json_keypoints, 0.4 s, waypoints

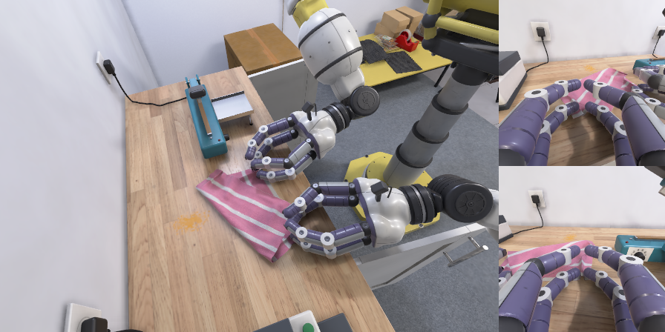R 891 -202 904, 94 -25 -24, -26 -97 0, 8, tips 30 -15 234, 29 19 234, -29 16 234, -29 -17 235. L 944 -5 904, 77 -60 -24, -62 -79 0, 4, tips 29 16 235, 29 -14 235, -29 -18 235, -29 20 235. Camera 1152 144 1469, -34 -51 -79, -76 64 -8
{"right": {"points": [778.0, -172.5, 932.8, 894.3, -188.7, 904.2, 887.1, -215.9, 904.2], "thumb": [29.7, -15.1, 234.4], "index": [29.5, 18.6, 234.3], "middle": [-29.5, 15.7, 234.5], "ring": [-29.5, -16.7, 234.9]}, "left": {"points": [852.0, 67.1, 933.1, 936.5, -14.0, 904.2, 951.3, 5.0, 904.3], "thumb": [29.5, 15.7, 234.5], "index": [29.5, -14.0, 235.0], "middle": [-29.5, -18.1, 235.0], "ring": [-29.5, 20.2, 235.4]}}

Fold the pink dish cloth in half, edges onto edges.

{"right": {"points": [779.2, -168.8, 931.9, 894.4, -188.9, 903.2, 889.3, -208.2, 903.2], "thumb": [29.7, -8.7, 234.4], "index": [29.5, 12.3, 234.3], "middle": [-29.5, 8.2, 234.7], "ring": [-29.5, -7.8, 234.9]}, "left": {"points": [849.5, 63.7, 931.2, 935.1, -15.8, 902.1, 947.4, 0.0, 902.2], "thumb": [29.4, 7.8, 234.7], "index": [29.5, -6.1, 234.8], "middle": [-29.5, -10.6, 234.9], "ring": [-29.5, 11.5, 234.2]}}
